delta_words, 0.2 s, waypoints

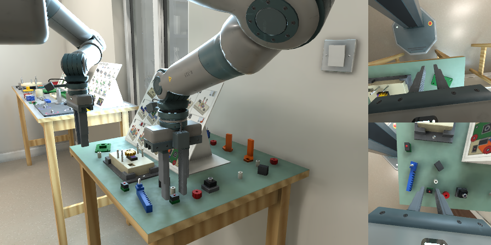R -25 338 629, 0 100 -1, 86 0 52, 36. L -347 312 931, 0 100 0, -60 0 80, 28. Base. Camera 367, 0 25 97, 100 0 0

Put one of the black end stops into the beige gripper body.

R down 6 tipaway 0 L down 1 away 1 B500500500
